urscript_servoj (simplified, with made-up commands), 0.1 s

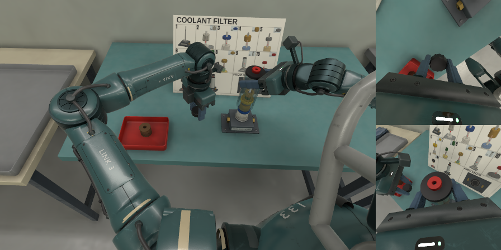R joints 88 28 -76 106 -121 56 38, 533 49 1068, 58 59 -56, 72 -69 1, 56. L joints 105 45 -100 99 -80 88 -3, 476 206 968, 1 0 -100, -82 -57 0, 39. Torso joints 348. Base. Camera 34 207 1483, 60 4 -80, 6 -100 0
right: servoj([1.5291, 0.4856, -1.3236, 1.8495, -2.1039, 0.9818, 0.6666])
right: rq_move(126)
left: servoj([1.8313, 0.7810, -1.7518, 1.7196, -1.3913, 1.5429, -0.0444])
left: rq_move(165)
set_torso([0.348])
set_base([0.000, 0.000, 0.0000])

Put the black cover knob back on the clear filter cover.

right: servoj([1.4736, 0.4959, -1.3458, 1.8666, -2.1704, 0.9518, 0.6835])
right: rq_move(144)
left: servoj([1.8791, 0.7762, -1.7355, 1.6945, -1.3517, 1.5930, 0.2180])
left: rq_move(188)
